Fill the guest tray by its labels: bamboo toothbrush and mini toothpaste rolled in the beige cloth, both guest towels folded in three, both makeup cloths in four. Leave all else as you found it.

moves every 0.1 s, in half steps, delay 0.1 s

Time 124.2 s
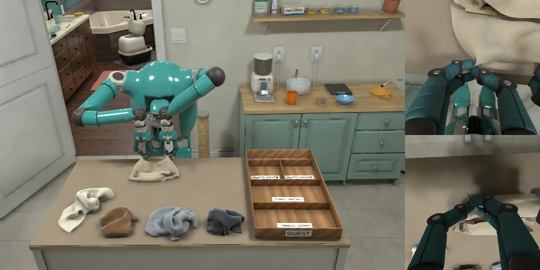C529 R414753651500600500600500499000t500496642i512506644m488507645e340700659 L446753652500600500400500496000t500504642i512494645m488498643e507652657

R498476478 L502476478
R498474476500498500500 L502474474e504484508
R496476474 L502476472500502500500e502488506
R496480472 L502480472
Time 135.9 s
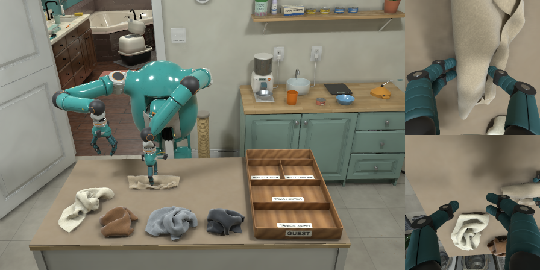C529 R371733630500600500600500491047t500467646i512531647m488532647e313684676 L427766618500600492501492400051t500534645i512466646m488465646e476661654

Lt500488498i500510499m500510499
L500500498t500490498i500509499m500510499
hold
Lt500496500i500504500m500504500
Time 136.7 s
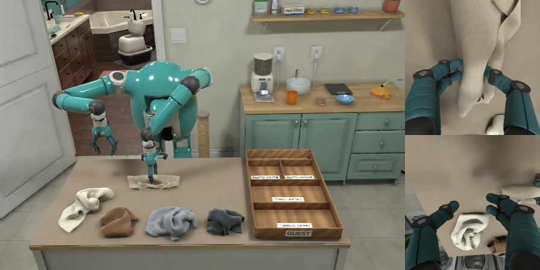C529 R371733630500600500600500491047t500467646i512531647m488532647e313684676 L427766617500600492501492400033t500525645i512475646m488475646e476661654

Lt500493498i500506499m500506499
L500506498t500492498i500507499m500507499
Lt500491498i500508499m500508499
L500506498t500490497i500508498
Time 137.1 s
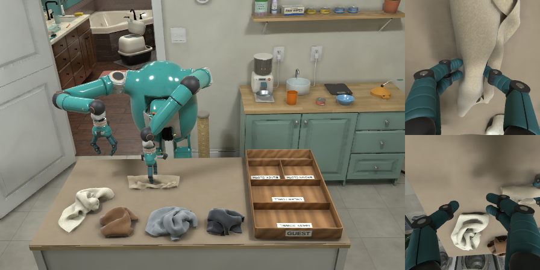C529 R371733630500600500600500491047t500467646i512531647m488532647e313684676 L427765617500600492501492400031t500524645i512475646m488475646e476661654

Lt500489497i500509498m500509498
L500508498498500500500t500489497i500510498m500510498
hold
hold
L500502498t500489497
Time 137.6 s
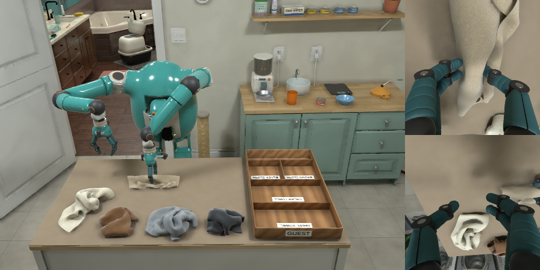C529 R371733630500600500600500491047t500467646i512531647m488532647e313684676 L427765617500600492501492400031t500523645i512475646m488475646e476661654

L500496498m500511497
L500490498
L500482500t500488497i500511497
L500478502
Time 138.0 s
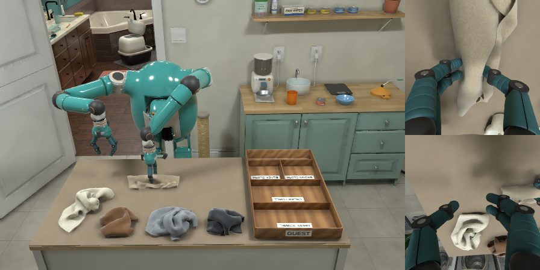C529 R371733630500600500600500491047t500467646i512531647m488532647e313684676 L427764617500600492501492400031t500523645i512475647m488475647e476660654

L502478502t500488496
L502478500m500512497
L500476500
L500476502
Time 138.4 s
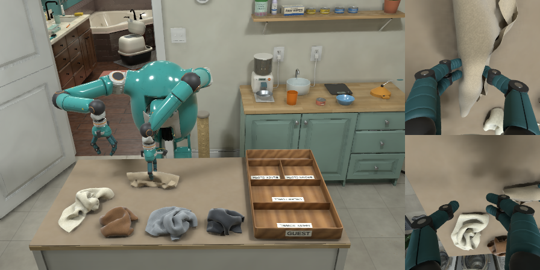C529 R371733630500600500600500491047t500467646i512531647m488532647e313684676 L427759617500600491501491400031t500523645i512475647m488475647e478656655

L500474502
L500474500
L500474500
L500476502
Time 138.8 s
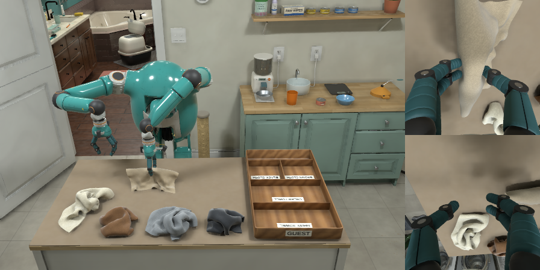C529 R371733630500600500600500491047t500467646i512531647m488532647e313684676 L427754617500600491501491400031t500523645i512475647m488475647e479653656

L500480502
L500484500
L500488500
hold
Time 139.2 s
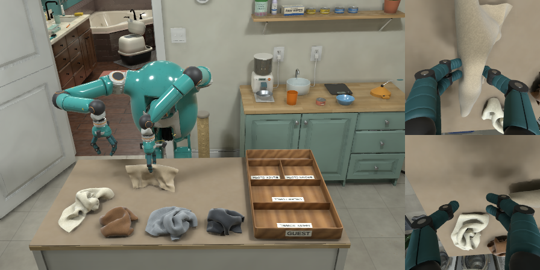C529 R371733630500600500600500491047t500467646i512531647m488532647e313684676 L427749617500600491501491400031t500523645i512475647m488475647e480650657

L500498500
hold
hold
hold
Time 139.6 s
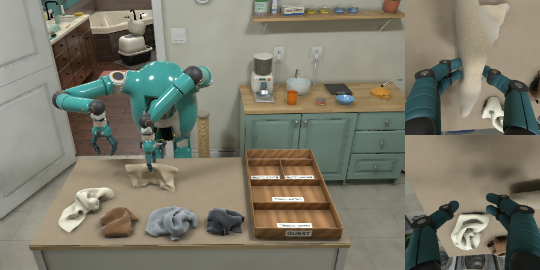C529 R371733630500600500600500491047t500467646i512531647m488532647e313684676 L427748617500600491501491400031t500523645i512475647m488475647e480650657

L506494502
L514486506502502500500
L522478508504502500500
L526476508504502500500
L530472508504504500500
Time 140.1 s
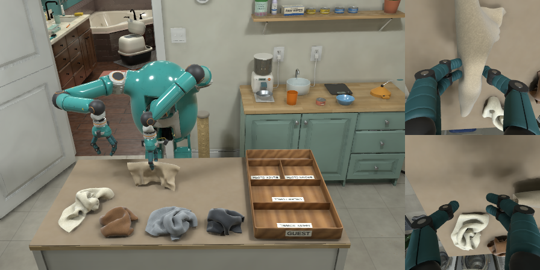C529 R371733630500600500600500491047t500467646i512531647m488532647e313684676 L431745619500600493500493400031t500523645i512475647m488475647e485647658

L534470510506504500500
L534472512506502498500
L532472512506502498500
L530474510506504500500
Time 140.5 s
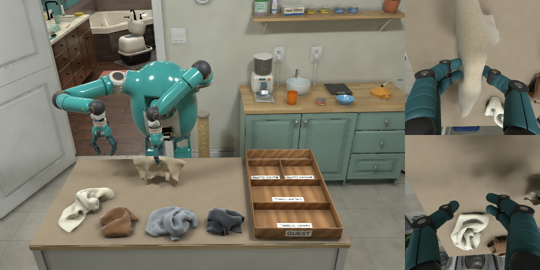C529 R371733630500600500600500491047t500467646i512531647m488532647e313684676 L438739621500600497498497400031t500523645i512475647m488475647e492643659

L528476508
L522482506504502500500
L514486504
L506492502
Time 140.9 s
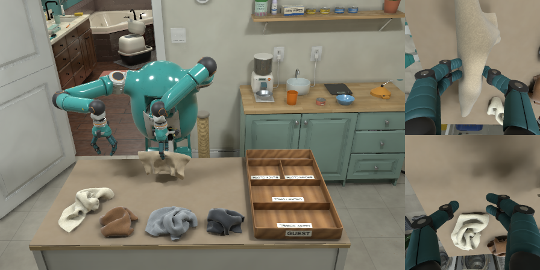C529 R371733630500600500600500491047t500467646i512531647m488532647e313684676 L443734623500600500496500400031t500523645i512475647m488475647e497641661

hold
hold
hold
hold
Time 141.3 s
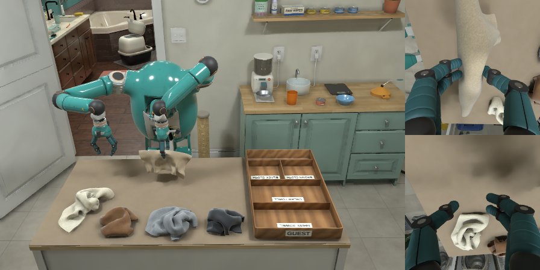C529 R371733630500600500600500491047t500467646i512531647m488532647e313684676 L444733623500600500496500400031t500523645i512475647m488475647e498641661

B500503500
B501510500
B502519500
B502525501
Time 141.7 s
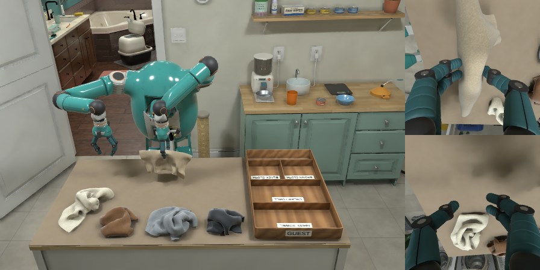C529 R373733630500600500600500491047t500467646i512531647m488532647e317684676 L446733623500600500496500400031t500523645i512475647m488475647e502641661

B502527501
L502500500 B502525500
B501518500
B500509500
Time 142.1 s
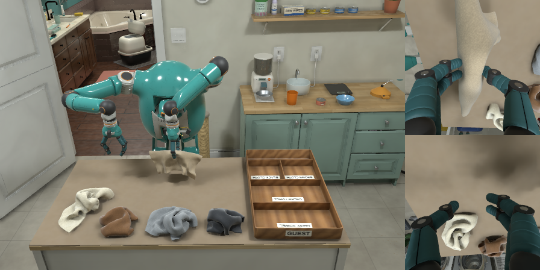C529 R385733629500600500600500491047t500467646i512531647m488532647e326684675 L457733622500600500496500400031t500523645i512475647m488475647e511641660

hold
B500500500
hold
B500502500
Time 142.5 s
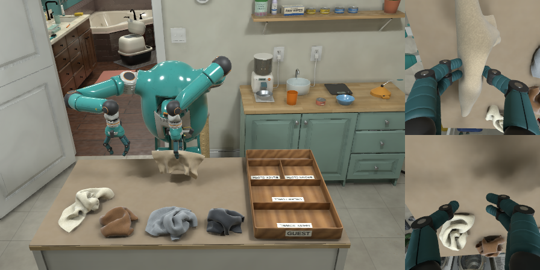C529 R387733629500600500600500491047t500467646i512531647m488532647e329684675 L459733622500600500496500400031t500523645i512475647m488475647e514641660

B500504500
B501504500
B501504500
B500505500
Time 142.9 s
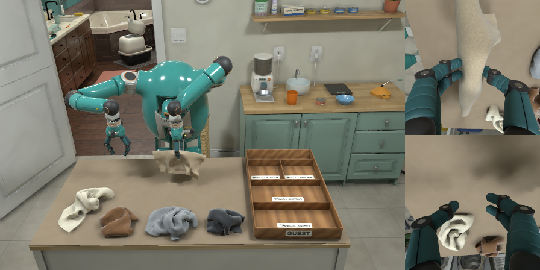C529 R388733629500600500600500491047t500467646i512531647m488532647e330684675 L461733622500600500496500400031t500523645i512475647m488475647e515641660

B500506500
B501507500
B501507501
B500507501
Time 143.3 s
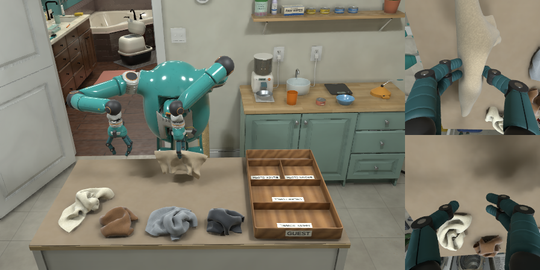C529 R391733628500600500600500491047t500467646i512531647m488532647e333684674 L463733621500600500496500400031t500523645i512475647m488475647e518641660

B500508500
B501508500
B501509500
B501509500
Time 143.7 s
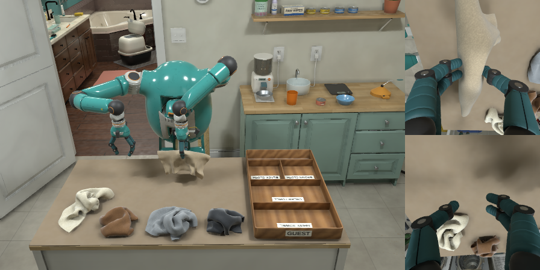C529 R394733628500600500600500491047t500467646i512531647m488532647e336684674 L467733621500600500496500400031t500523645i512475647m488475647e521641660

B501510500
B500510500
B500510500
B501510500
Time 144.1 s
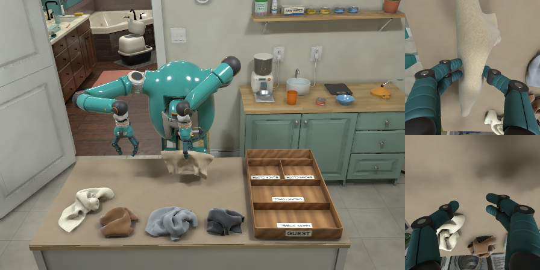C529 R399733628500600500600500491047t500467646i512531647m488532647e341684674 L471733621500600500496500400031t500523645i512475647m488475647e526641659

B501511500
B501511500
B501511501
B501510501
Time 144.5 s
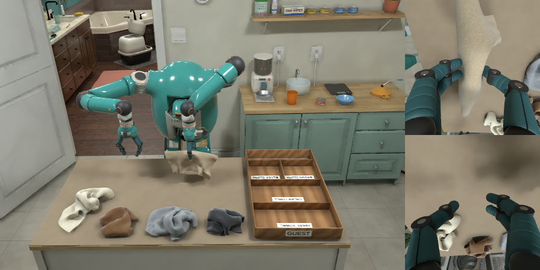C529 R404733627500600500600500491047t500467646i512531647m488532647e346684673 L476733620500600500496500400031t500523645i512475647m488475647e531641659

B501510500
B501511500
B500511500
B500510500
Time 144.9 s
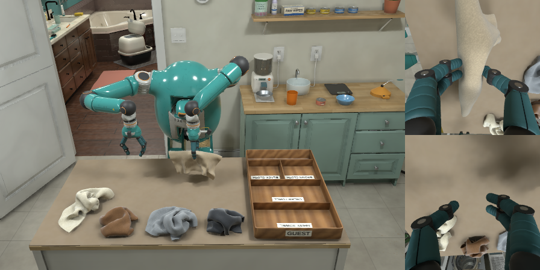C529 R409733627500600500600500491047t500467646i512531647m488532647e351684673 L481733620500600500496500400031t500523645i512475647m488475647e536641658

B501510500
B501510500
B501509500
B501509500
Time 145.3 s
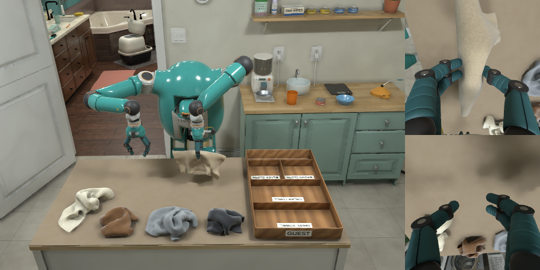C529 R413733626500600500600500491047t500467646i512531647m488532647e355684672 L485733620500600500496500400031t500523645i512475647m488475647e540641658

B501509501
B500508501
B500507500
B500507500
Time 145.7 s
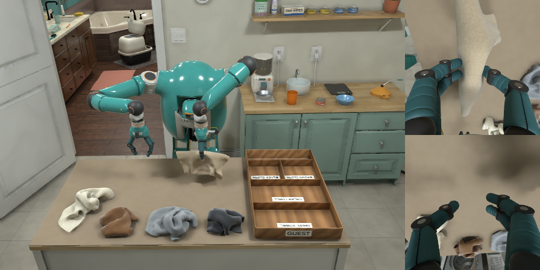C529 R417733626500600500600500491047t500467646i512531647m488532647e359684672 L490733619500600500497500400031t500523645i512475647m488475647e544641658

B501507500
B501506500
B501506500
B500505500
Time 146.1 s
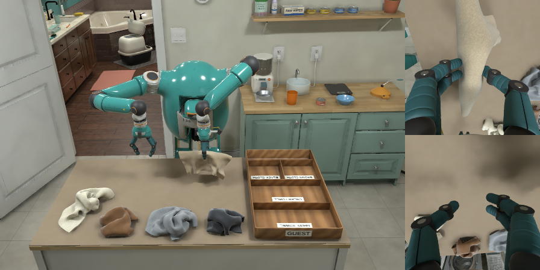C529 R420733626500600500600500491047t500467646i512531647m488532647e362684672 L492733619500600500497500400031t500523645i512475647m488475647e547641658

B500504500
B500503500
B500503500
hold
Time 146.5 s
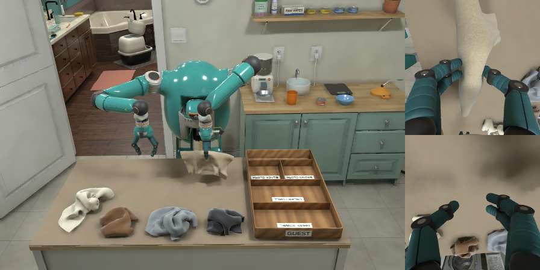C529 R422733626500600500600500491047t500467646i512531647m488532647e363684672 L494733619500600500497500400031t500523645i512475647m488475647e548641658

hold
hold
hold
hold
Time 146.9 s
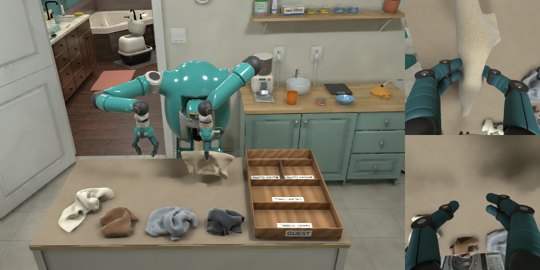C529 R422733626500600500600500491047t500467646i512531647m488532647e363684672 L494733619500600500497500400031t500523645i512475647m488475647e548641658

hold
hold
E505499
E525492
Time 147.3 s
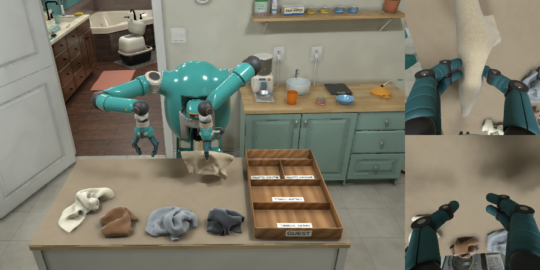C529 R422733626500600500600500491047t500467646i512531647m488532647e363684672 L494733619500600500497500400031t500523645i512475647m488475647e548641658

E557482
E591472
E615464
E624462
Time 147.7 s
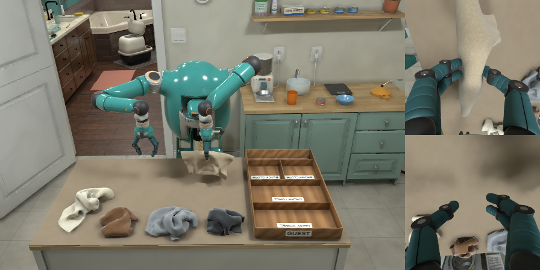C529 R422733626500600500600500491047t500467646i512531647m488532647e363684672 L494733619500600500497500400031t500523645i512475647m488475647e548641658

E616464
E591472
E556482
hold
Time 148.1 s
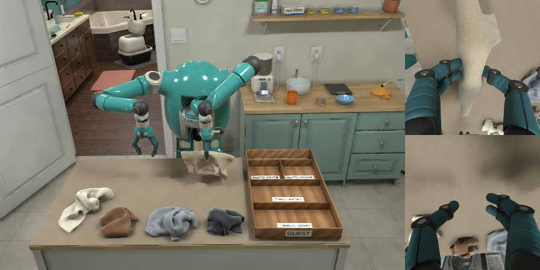C529 R422733626500600500600500491047t500467646i512531647m488532647e363684672 L494733619500600500497500400031t500523645i512475647m488475647e548641658

hold
hold
hold
hold
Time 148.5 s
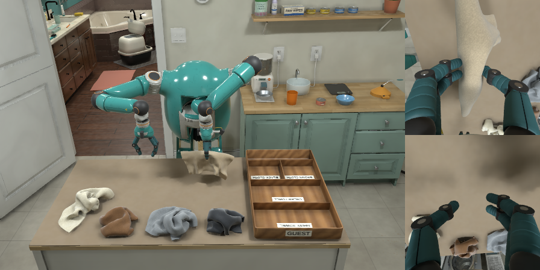C529 R422733626500600500600500491047t500467646i512531647m488532647e363684672 L494733619500600500497500400031t500523645i512475647m488475647e548641658

hold
L511500503
L525498506
L535496508503500500500
L541496508
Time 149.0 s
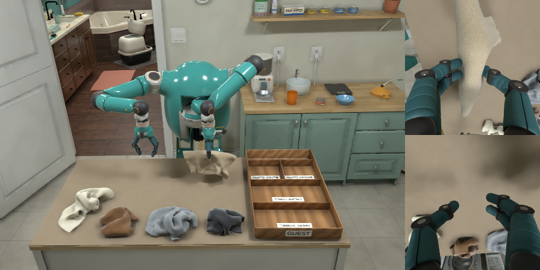C529 R422733626500600500600500491047t500467646i512531647m488532647e363684672 L498733620500600500496500400031t500523645i512475647m488475647e551640658

L547496511
L551494512503500500500
L556494512
L559496512
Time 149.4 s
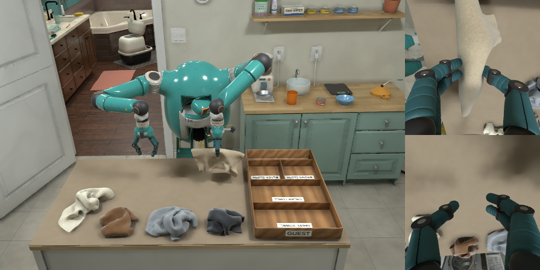C529 R422733626500600500600500491047t500467646i512531647m488532647e363684672 L510732623500600502497502400031t500523645i512475647m488475647e562639662

L559496515503500500500
L561496516504500499500
L563496516e545496526
L566494516503498500500
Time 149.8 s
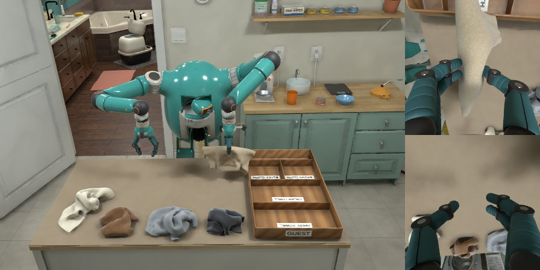C529 R422733626500600500600500491047t500467646i512531647m488532647e363684672 L524731626500600504497504400031t500523645i512475647m488475647e573638668

L566494516504498499500e559512529
L566496516504500499500e559518529
L563498516
L562498518504500499500
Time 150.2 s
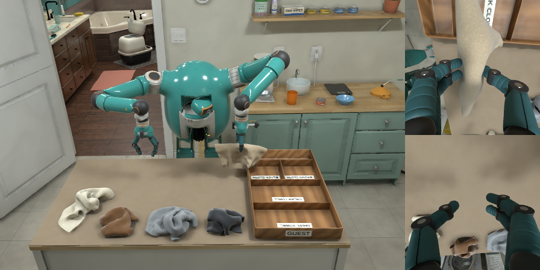C529 R422733626500600500600500491047t500467646i512531647m488532647e363684672 L538730630500600506497506400031t500523645i512475647m488475647e586641675

L556496518e549518533
L555498519503500500500e549524533
L556500521506498500500
L556500523
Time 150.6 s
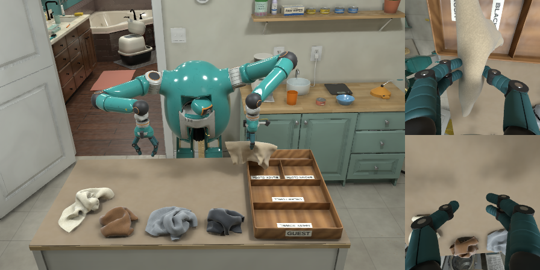C529 R422733626500600500600500491047t500467646i512531647m488532647e363684672 L551730634500600510498510400031t500523645i512475647m488475647e596645682

L556500526504500499500
L558500530506502500500e540524542
L560502531506500500500e540526544
L560502531507500499500
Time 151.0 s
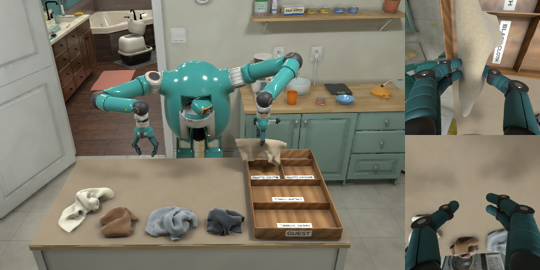C529 R422733626500600500600500491047t500467646i512531647m488532647e363684672 L564730641500599513498513401031t500523645i512475647m488475647e605649692

L556500532507500499500
L555502533
L553500532504500499500
L551500529506500500500
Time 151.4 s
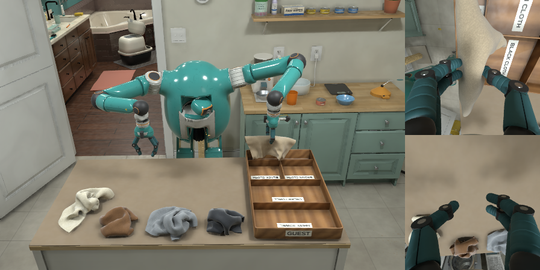C529 R422733626500600500600500491047t500467646i512531647m488532647e363684672 L576730648500599517498517401030t500523645i512475647m488475647e611653701

L544500525506500500500
L536500523504500499500
L529500519504500499500
L522500514
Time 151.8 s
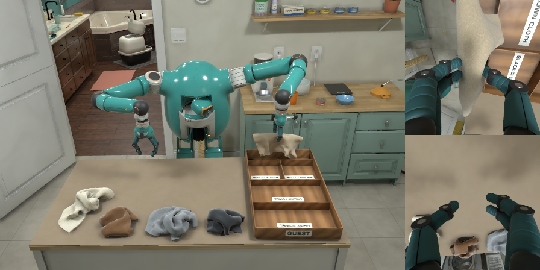C529 R422733626500600500600500491047t500467646i512531647m488532647e363684672 L584730653500598520498520402030t500523645i512475647m488475647e613655707

L513500507
hold
hold
hold
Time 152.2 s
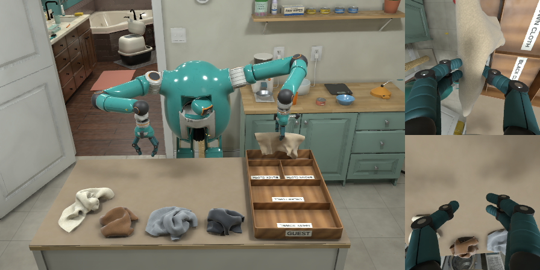C529 R422733626500600500600500491047t500467646i512531647m488532647e363684672 L586730654500598521498521402030t500523645i512475647m488475647e615656709

hold
hold
hold
hold
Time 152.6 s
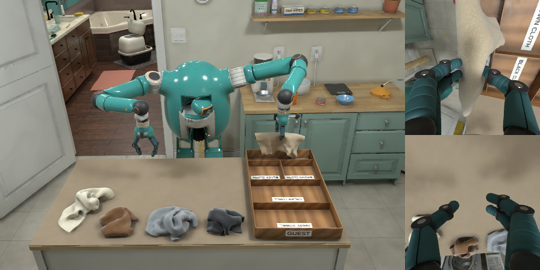C529 R422733626500600500600500491047t500467646i512531647m488532647e363684672 L586730654500598521498521402030t500523645i512475647m488475647e614656709

hold
hold
hold
hold
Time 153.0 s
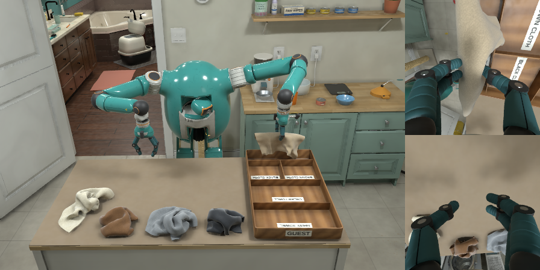C529 R422733626500600500600500491047t500467646i512531647m488532647e363684672 L586730654500598521498521402030t500523645i512475647m488475647e614656709

hold
hold
L500494506497500497500
L500488511493500496500
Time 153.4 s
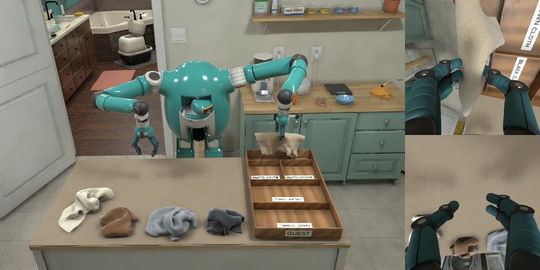C529 R422733626500600500600500491047t500467646i512531647m488532647e363684672 L586730654501598520498520402030t500523645i512475647m488475647e614656709

L497480517489500494500
L498478521487500493500
L500478523490502493500
L500482525492502494500
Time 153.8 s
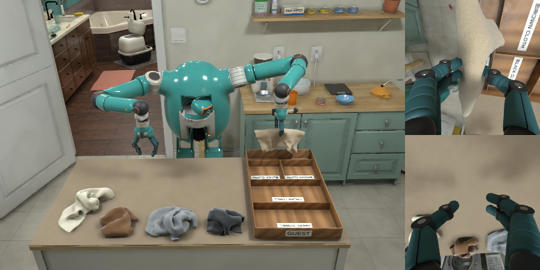C529 R422733626500600500600500491047t500467646i512531647m488532647e363684672 L586726659506599511498512401030t500523645i512475647m488475647e617659718

L500488525494500494500
L498494527
L500502534
L499508540
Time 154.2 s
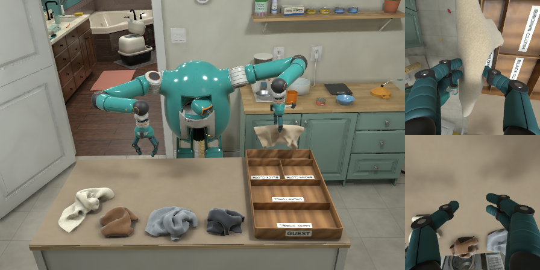C529 R422733626500600500600500491047t500467646i512531647m488532647e363684672 L586724664509599509498509400030t500523645i512475647m488475647e618662723

L501512538
L501516530
L501518518
L500522508
